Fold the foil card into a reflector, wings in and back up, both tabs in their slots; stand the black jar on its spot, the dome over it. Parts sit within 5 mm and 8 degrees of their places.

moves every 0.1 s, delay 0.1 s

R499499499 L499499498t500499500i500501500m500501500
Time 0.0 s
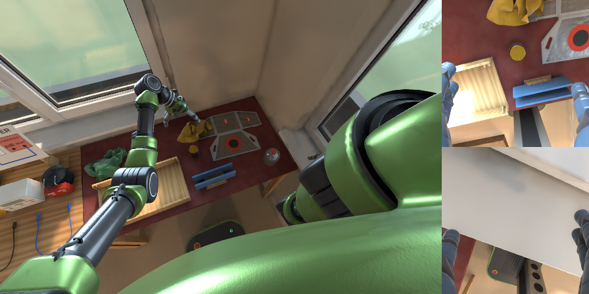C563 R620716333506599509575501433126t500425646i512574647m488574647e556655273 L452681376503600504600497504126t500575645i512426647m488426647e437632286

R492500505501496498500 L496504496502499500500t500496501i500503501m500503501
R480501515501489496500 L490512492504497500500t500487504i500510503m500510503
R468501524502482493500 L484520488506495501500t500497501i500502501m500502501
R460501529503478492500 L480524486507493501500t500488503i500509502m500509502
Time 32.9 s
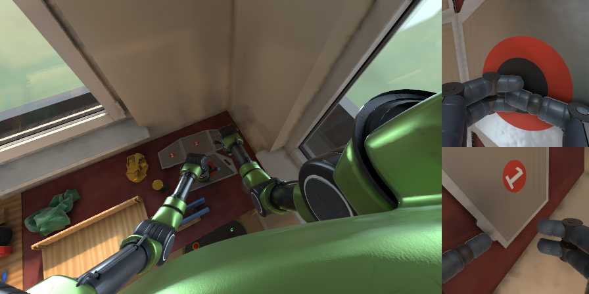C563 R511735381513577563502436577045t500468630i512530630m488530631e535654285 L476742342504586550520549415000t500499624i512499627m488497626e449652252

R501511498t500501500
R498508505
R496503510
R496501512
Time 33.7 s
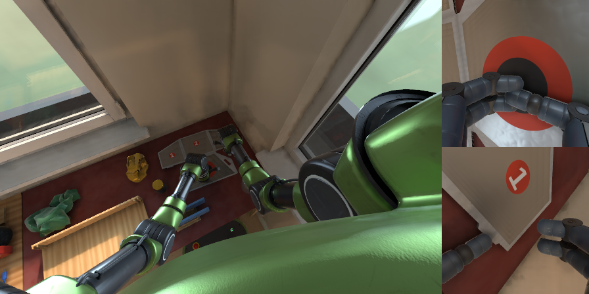C563 R511737383513577563502437577046t500467630i512530630m488530631e534654287 L476742342504586550520549415000t500499624i512499627m488497626e449652253

R486460500t500503500
R481456498t500504500
R480462496t500505499
R485474495t500506499 Lt500492494i500508495m500511497
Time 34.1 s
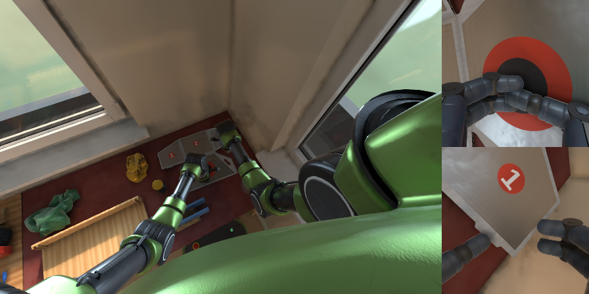C563 R507726382513577563502436577047t500465630i512530630m488530631e535654284 L476742342504586550520549415000t500499624i512499628m488497626e448652253

R500495492
R516516490t500507498
R527537492t500507498
R530550496t500501499
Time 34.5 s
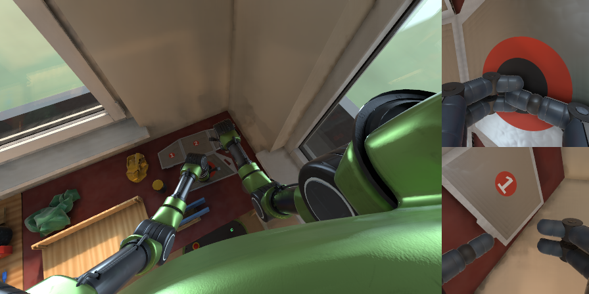C563 R508725380513576563502436577042t500471629i512530630m488530631e536655282 L476742342504586550520549415000t500499624i512499628m488497626e449652253

R523542499t500498500
R513526501t500497501
R505511500
hold
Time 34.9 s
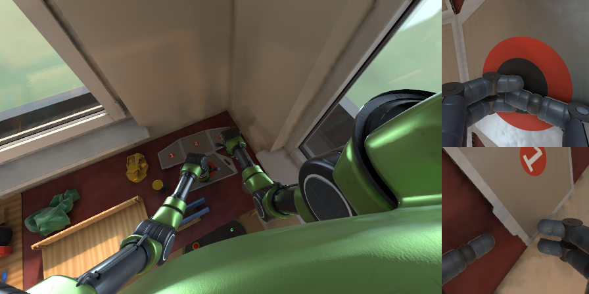C563 R514737379513576563502436577043t500470629i512530630m488530631e537655281 L476742342504586550520549415000t500499624i512499628m488497626e449652253

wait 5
R500500501
hold
hold
hold
R497501508500499500500
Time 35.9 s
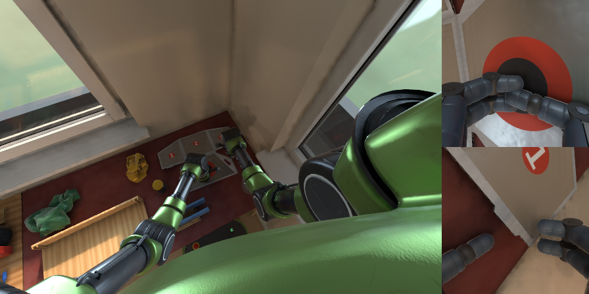C563 R515737379513576563502436577043t500469630i512530630m488530631e537655282 L476742342504586550520549415000t500499624i512499628m488497626e449652253

R494501515500498500500
R491501522
R490500525
R491498521
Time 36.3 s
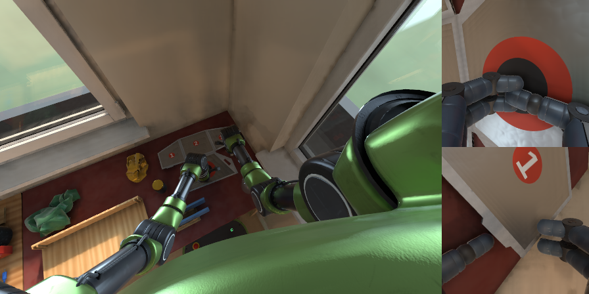C563 R513737384512576564501436577043t500469630i512530630m488530631e536654285 L476742342504586550520549415000t500499624i512499628m488497626e449652253

R493495516499498500500
R494494510499492500500
R494493505498485500500
R494489504497479500500
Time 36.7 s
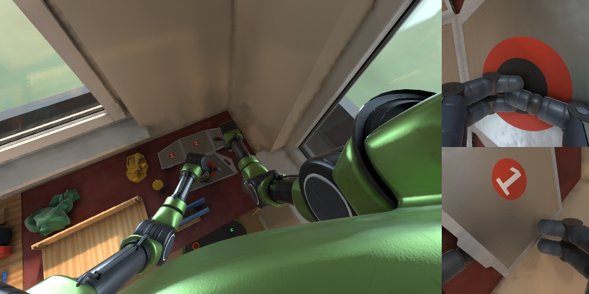C563 R511736388510577563498436577044t500469630i512530630m488530631e533653291 L476742342504586550520549415000t500499624i512499628m488497626e449652252

R495484503496476499500
R495479504496474499500
R494477504496474499500t500501499
R492475503496474500500t500500499i500499500m500499500
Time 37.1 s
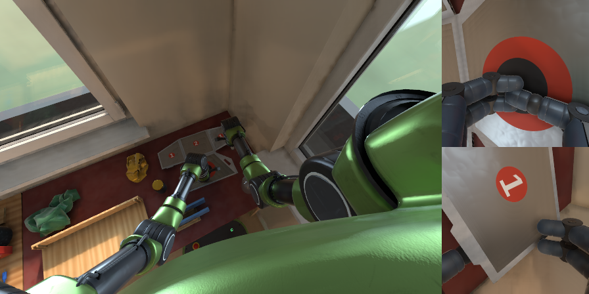C563 R508732389495579561478439576045t500467630i512530630m488530630e534653291 L476742342504586550520549415000t500499624i512499628m488497626e449652253

R489474501496474500500t500505498i500496499m500497499
R486473499496474500500t500510497i500493498m500494499
R483474497496474499500t500510497m500493498
R480474495496475499500t500507497i500495499m500494499
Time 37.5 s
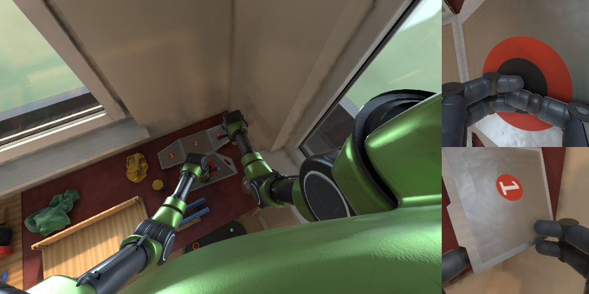C563 R505724389478581555458442569037t500471629i512525629m488527629e535653290 L476742342504586550520549415000t500499624i512499628m488497626e449652253

R477475493495475499500t500503499i500497500m500496500
R474477491495475499500t500501500i500499501m500498501
R471478490495474499500t500500501
R467480488496474499500
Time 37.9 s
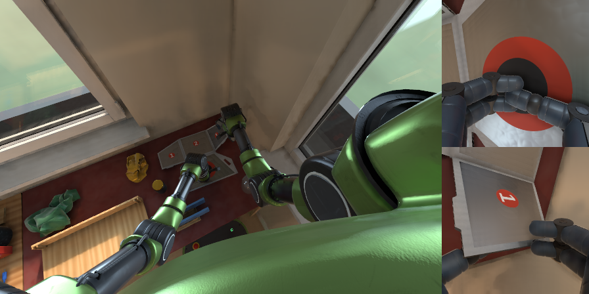C563 R498717387466583544440445558031t500474628i512522629m488523629e534652292 L476742342504586550520549415000t500499624i512499628m488497626e449652252

R465483487496474499500t500494501i500508501m500507501
R463486487496474500500t500494501
R461490486496474500500t500494501m500506501
R460494485496475500500
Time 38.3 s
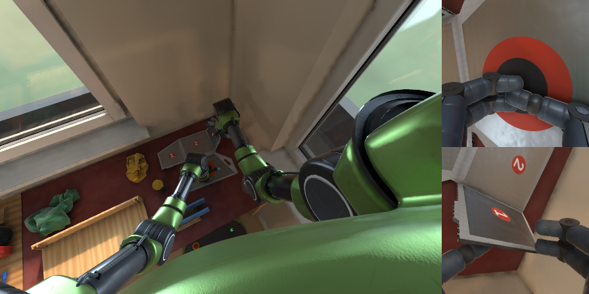C563 R487711383457585529425448541043t500468630i512528630m488528630e531651294 L476742342504586550520549415000t500499624i512499628m488497626e449652252

R457498485496477500500t500499500
R449506484497483500500
R442514483t500502499
R442521483
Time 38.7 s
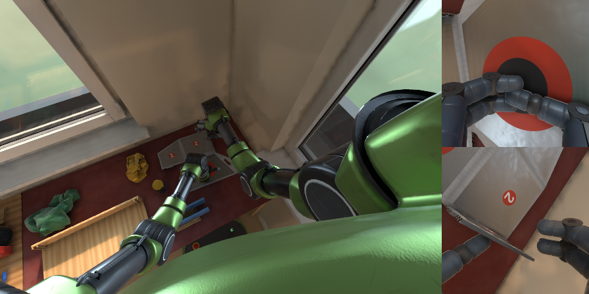C563 R473711378452586515418449525047t500466630i512530630m488530631e527650298 L476742342504586550520549415000t500499624i512499628m488497626e449652253

R450525485t500503499
R464523488t500503500
R477519492500500500500t500503500
R487512495
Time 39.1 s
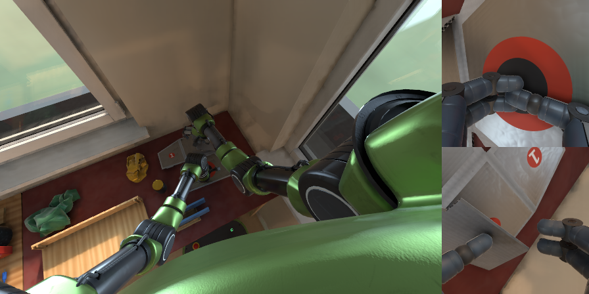C563 R458718374451586514417449523044t500468629i512530630m488530631e520647300 L476742342504586550520549415000t500499624i512499628m488497626e449652253

R497504498
R514489503
R532476509
R549472513
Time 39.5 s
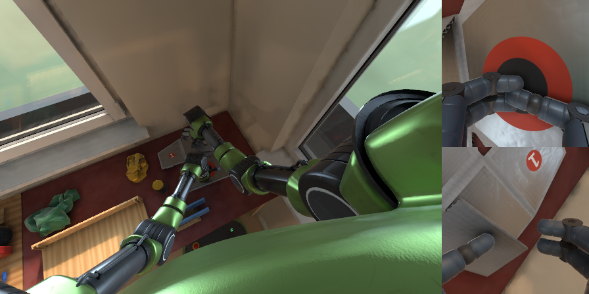C563 R458718373451586514417449523042t500470629i512530630m488530631e519647300 L476742342504586550520549415000t500499624i512499628m488497626e449652252

R559477516t500500501
R564489517
R566501518
R566514517t500499500
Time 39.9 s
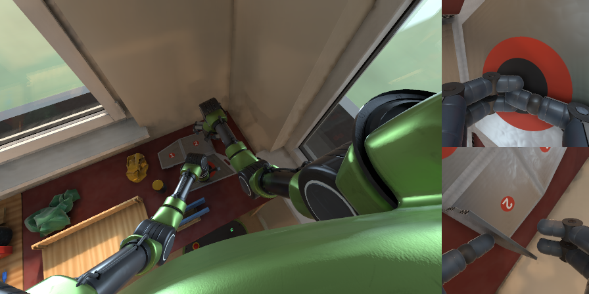C563 R475712378451586514417449523042t500470630i512530630m488530631e526649298 L476742342504586550520549415000t500499624i512499628m488497626e449652253

R564522515
R550521511
R534515506
R518507503
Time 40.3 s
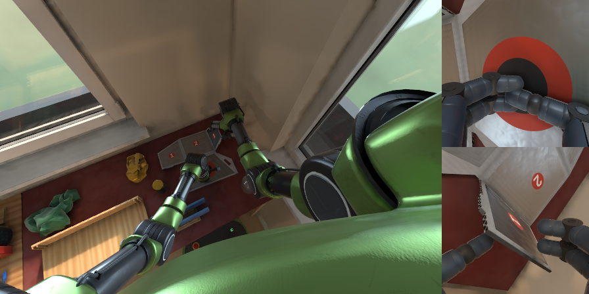C563 R493718382451586514417449523043t500469630i512530630m488530631e532650298 L476742342504586550520549415000t500499624i512499628m488497626e449652252

R509504500
R504502500
R501500499
R497497495
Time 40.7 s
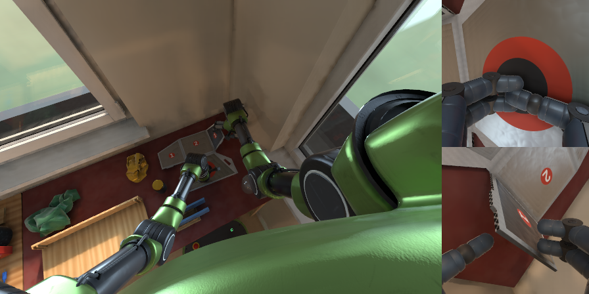C563 R497719383451586514417449523043t500469630i512530630m488530631e533651297 L476742342504586550520549415000t500499624i512499628m488497626e449652253

R494495491
R494495491
hold
hold
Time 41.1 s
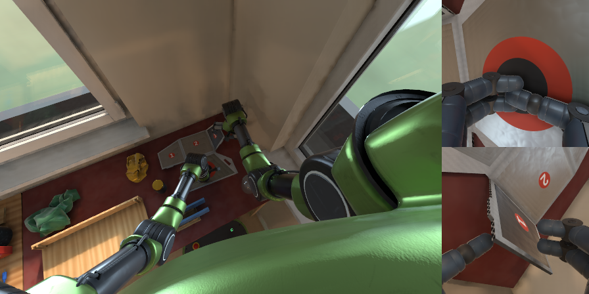C563 R495718381451586514417449523043t500469630i512530630m488530631e534651296 L476742342504586550520549415000t500499624i512499628m488497626e449652252

hold
hold
R508498478499504501500t500501499 L498497496
R517497457499507501500t500505500i500496500m500496500 L495481498
R523497437498511502500t500505500i500495500m500495500 L486470499504495502500t500497497i500504497m500507499
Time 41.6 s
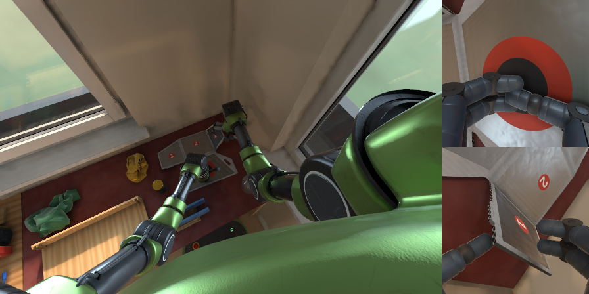C563 R496717378451586514417449525043t500470629i512530630m488530631e534652294 L476742341504586550520549415000t500499624i512499628m488497627e449652252

R521496430499512502500t500505500m500495500 L477463501504491504500t500504502i500498501m500499501
R509501437498514502500t500505500i500495500m500495500 L467468500503486506500t500517504i500486502m500486502
R496507449498515502500t500505500i500495500m500495500 L461475500502483507500t500508504i500493502m500494502
R484513461497516502500t500505500i500495500m500495500 L457481502501481507500t500514504i500488502m500488502
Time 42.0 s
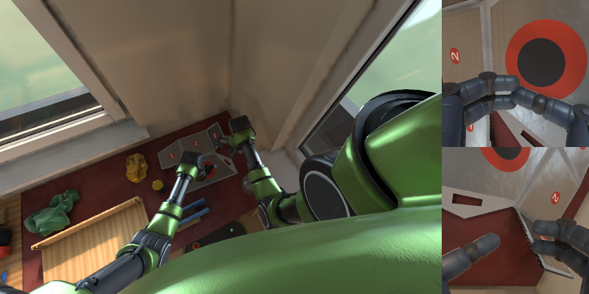C563 R501717358452586520423448536030t500476629i512524630m488523630e540656273 L469732341495585553526552419000t500508627i512492629m488492630e446653246

R478517469497517503500t500505500i500495500m500495500 L456484503501480508500t500505501i500495501m500495501
R475518473497517503500t500505500i500495500m500495500 L455485503501480508500t500512500i500488500m500488500
R474520474497517503500t500505500i500495500m500495500 L456486501501480508500t500503500i500496500m500497500
R473521478497517503500t500505500i500495500m500495500 L455488500501481508500t500509500i500490500m500490500
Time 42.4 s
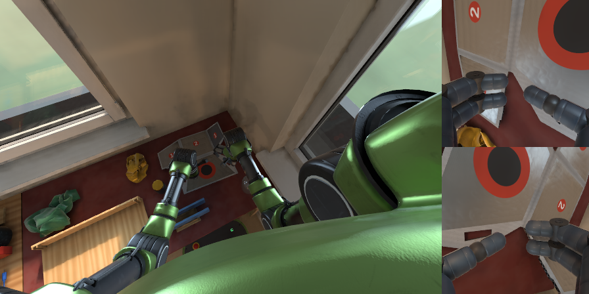C563 R495722348454585526432448551018t500482629i512518630m488518630e543656265 L455727342478583551538555426020t500519629i512482630m488482631e445654243

R472524481497517503500t500505500i500495500m500495500 L455492499500481508500t500511500i500489500m500489500
R471527486497517503500t500505500i500495500m500495500 L454497498501481508500
R471528490497517503500t500505500i500495500m500495500 L454503498501480508500
R471529493497517503500t500505500i500495500m500495500 L456510496501480508500
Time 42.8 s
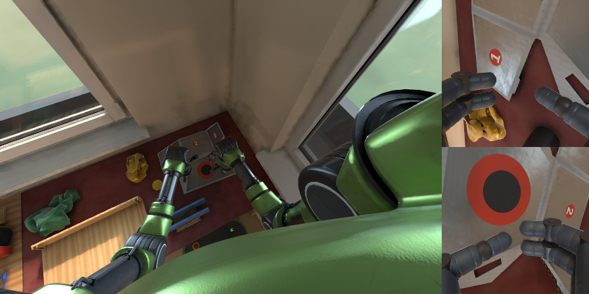C563 R487729344457585531444448564006t500488629i512512630m488512631e544656264 L441725342462581545547559435041t500530630i512472630m488472631e443654244

R473529494497517503500t500505500i500495500m500495500 L459515495501481508500
R480528496498513502500t500504500i500495500m500495500 L471513494500486506500m500499500
R489527497t500501500i500498500m500498500
R496526498t500505497i500496498m500496498
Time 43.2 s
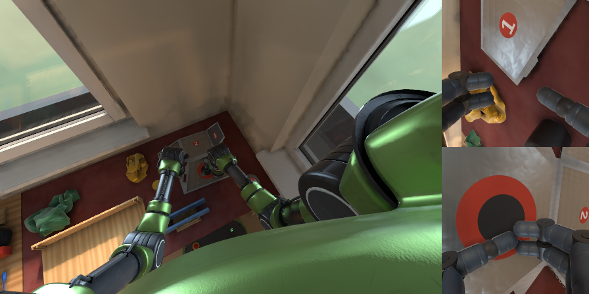C563 R479738342461585536456448574000t500494629i512506630m488506631e542656267 L429729340448577537554563444044t500531630i512470630m488470631e443654245

R501525498t500512492i500492495m500491495
R502518498t500517486i500487491m500486491 L500500499
R503516498t500513489m500487492
Rt500510493i500491495m500488494
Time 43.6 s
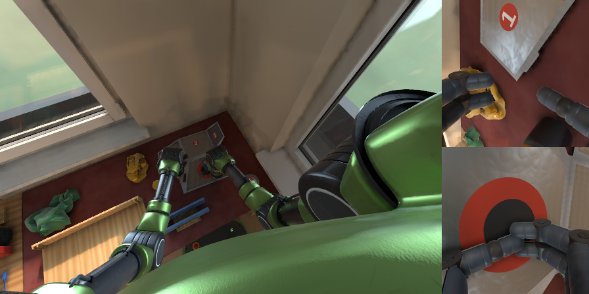C563 R478742343462585536457449575000t500501625i512503628m488505628e540656271 L428729341447577536554564445044t500531630i512470630m488470631e442654247

Rt500506497i500493497m500491497
Ri500494497
Rt500507495i500493496
R502514499
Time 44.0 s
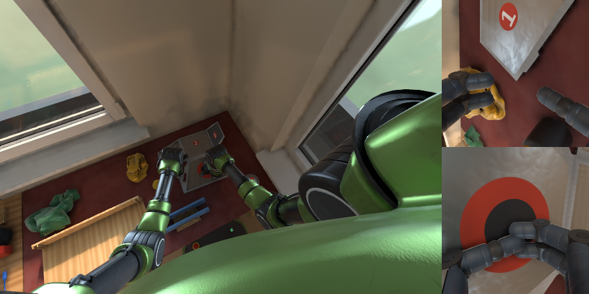C563 R478742343463586534457451576000t500500625i512503629m488505627e539656272 L428729341447577536554564445044t500531630i512470630m488470631e442653247

hold
Rt500508494i500492495m500489496 L500501502
L500501503
hold
Rt500509493i500491494m500488496
hold
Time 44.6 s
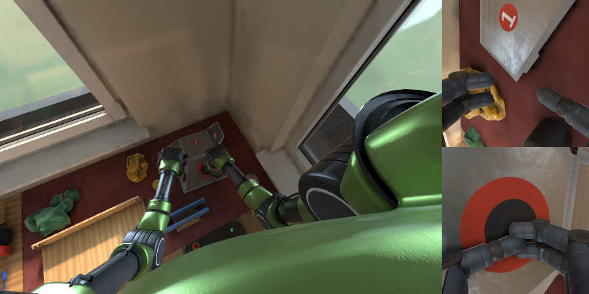C563 R478742343463586534456451576000t500500625i512503629m488505627e539656272 L428729341447577536554564445044t500531630i512470630m488470631e442653248

Rt500510492i500490494m500488495
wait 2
Rt500511491i500490493m500487494 L498512507
L495524512
L494529515
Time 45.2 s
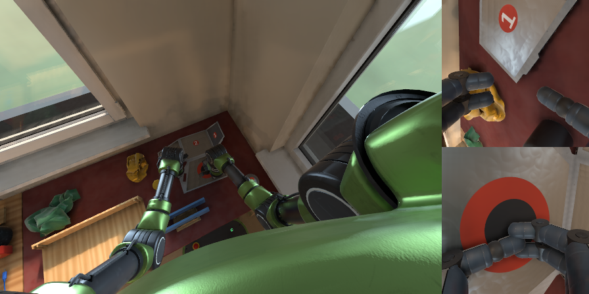C563 R478742343463586534456451576000t500501624i512502628m488505627e539656272 L427731342447577536554564445044t500531630i512470630m488470631e442653248

Rt500512491i500489493m500486494 L494525515
L494516515
L494508515
L494503515
